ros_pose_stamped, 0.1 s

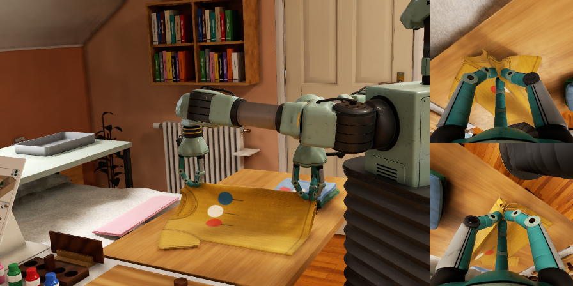R 315 162 99, 1 -1 -100, -65 76 -2, 6, tips 0 -7 146, 9 8 147, -10 8 147. L 600 409 100, 1 -1 -100, 65 -76 1, 7, tips 0 8 146, 10 -9 147, -10 -9 147. Base. Camera -899 885 558, 92 -34 -21, -35 -93 -5
right_pose: {position: {x: 0.3146, y: 0.1622, z: 0.0993}, orientation: {x: -0.349, y: 0.937, z: -0.007, w: 0.004}}
right_gripper: {position: 0.0059}
right_thumb: {thumb_x: 0.0000, thumb_y: -0.0073, thumb_z: 0.1457}
right_index: {index_x: 0.0095, index_y: 0.0084, index_z: 0.1466}
right_middle: {middle_x: -0.0099, middle_y: 0.0081, middle_z: 0.1467}
left_pose: {position: {x: 0.6001, y: 0.4094, z: 0.1000}, orientation: {x: 0.937, y: 0.349, z: 0.005, w: 0.005}}
left_gripper: {position: 0.0070}
left_thumb: {thumb_x: 0.0000, thumb_y: 0.0076, thumb_z: 0.1456}
left_index: {index_x: 0.0098, index_y: -0.0089, index_z: 0.1468}
left_middle: {middle_x: -0.0102, middle_y: -0.0090, middle_z: 0.1470}
base: {forward: 0.0000, left: 0.0000, turn_left: 0.000}

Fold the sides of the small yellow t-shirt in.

right_pose: {position: {x: 0.3163, y: 0.1603, z: 0.1270}, orientation: {x: -0.357, y: 0.934, z: -0.012, w: 0.007}}
right_gripper: {position: 0.0000}
right_thumb: {thumb_x: 0.0000, thumb_y: -0.0010, thumb_z: 0.1425}
right_index: {index_x: 0.0106, index_y: 0.0059, index_z: 0.1467}
right_middle: {middle_x: -0.0106, middle_y: 0.0059, middle_z: 0.1467}
left_pose: {position: {x: 0.5984, y: 0.4119, z: 0.1282}, orientation: {x: 0.934, y: 0.357, z: 0.008, w: 0.011}}
left_gripper: {position: 0.0000}
left_thumb: {thumb_x: 0.0000, thumb_y: 0.0015, thumb_z: 0.1426}
left_index: {index_x: 0.0097, index_y: -0.0058, index_z: 0.1468}
left_middle: {middle_x: -0.0097, middle_y: -0.0058, middle_z: 0.1468}
